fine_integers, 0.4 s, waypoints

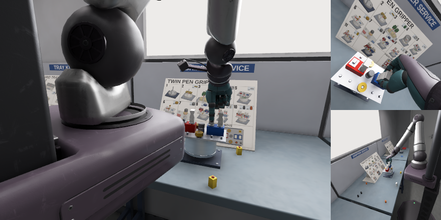R 447 -24 155, 1 0 -100, 95 31 1, 10, tips 16 28 124, 16 62 125, 7 45 62, -10 43 56, -22 42 51. Base. Camera -107 -240 311, 78 58 -23, 60 -80 1
44722,-2429,15473,18404,25281,84,1008,1618,2824,12412,1553,6150,12504,665,4515,6224,-1013,4347,5564,-2195,4186,5063,0,0,0

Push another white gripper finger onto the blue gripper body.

44748,-2438,15396,18404,25266,90,1626,1614,2470,12428,1639,6559,12509,661,4467,6298,-1025,4375,5543,-2156,4186,5064,6,-2,0
